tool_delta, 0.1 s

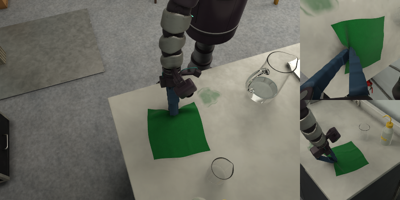R 78 813 437, 7 93 -37, 15 -38 -91, 1. Camera 1680, -2 85 52, 100 2 0

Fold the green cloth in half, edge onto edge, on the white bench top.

R499500496510499500499
